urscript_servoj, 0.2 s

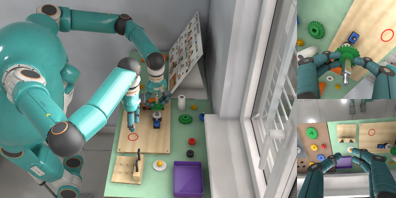R joints 84 85 -49 124 101 -96 -21, 397 -270 262, 0 0 -100, 13 99 0, 25, tips 0 -21 145, 12 21 146, -12 21 146. L joints 92 31 -72 84 -103 87 -86, 503 8 99, 2 1 -100, -92 -38 -2, 25, tips 0 23 129, 12 -19 130, -12 -19 131. Torso joints 438. Base. Camera 414 -1147 1114, 3 76 -65, 100 -7 -3
servoj([1.4629, 1.4826, -0.8578, 2.1656, 1.7648, -1.6762, -0.3721]) # right
rq_move(204) # right
set_thumb([0.000, -0.021, 0.145]) # right
set_index([0.012, 0.021, 0.146]) # right
set_middle([-0.012, 0.021, 0.146]) # right
servoj([1.6101, 0.5382, -1.2481, 1.4588, -1.7964, 1.5242, -1.5006]) # left
rq_move(205) # left
set_thumb([0.000, 0.023, 0.129]) # left
set_index([0.012, -0.019, 0.130]) # left
set_middle([-0.012, -0.019, 0.131]) # left
set_torso([0.438])
set_base([0.000, 0.000, 0.0000])

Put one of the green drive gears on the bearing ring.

servoj([1.5834, 0.5284, -1.2658, 1.4427, -1.8213, 1.4924, -1.5090]) # left
rq_move(236) # left
set_thumb([0.000, 0.019, 0.128]) # left
set_index([0.012, -0.016, 0.129]) # left
set_middle([-0.012, -0.015, 0.129]) # left
set_base([0.000, 0.000, -0.0002])
